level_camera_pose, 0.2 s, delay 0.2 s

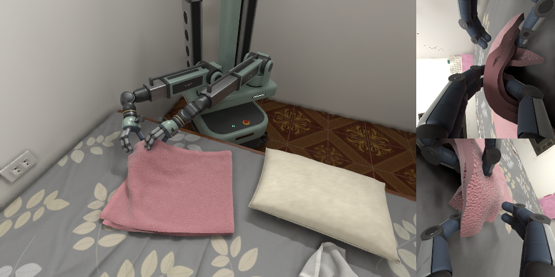R -312 698 594, 25 46 -85, -47 -71 -52, 56, tips 0 -37 145, 12 36 147, -12 36 146. L -243 660 578, -71 25 -66, 19 97 17, 5, tips 0 24 145, 12 1 146, -12 2 145. Camera 775, 1 73 69, 100 -1 0
R422675399525546415453429448056t500500500i500500500m500500500 L439665394429525434519597517005t500500500i500500500m500500500

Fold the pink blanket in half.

R421668399527541413482413453053t500503500i500498500m500498500 L439665394429525434519597517000t500471487i500520488m500519488
